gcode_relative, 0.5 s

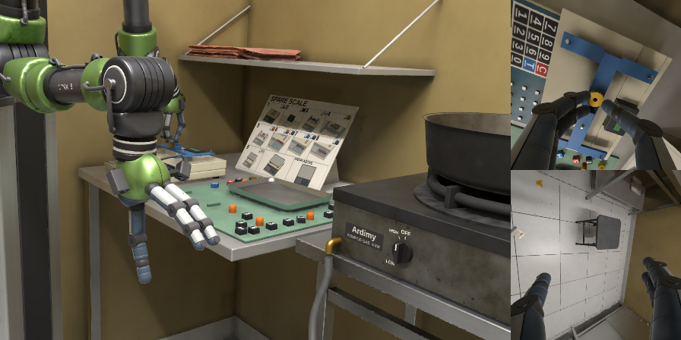R 335 -397 148, 48 -34 -81, 66 -47 59, 126, tips 0 -75 146, 12 74 147, -12 74 147. L 62 728 117, 0 -1 -100, 47 89 -1, 15, tips 0 17 146, 12 -16 147, -12 -15 147. Base. Camera 498 -1076 423, -8 97 -21, 99 9 5

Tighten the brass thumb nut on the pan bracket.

T1 G91 G1 X0.2 Y-0.4 Z-0.2
T2 G91 G1 X0.8 Y-2.0 Z-4.5 A-0.6 B0.0 C-44.8 S2.8
T2 M100 (thumb) 0.0 -7.1 -1.3
T2 M100 (index) 0.0 6.4 -1.7
T2 M100 (middle) 0.0 6.1 -1.6
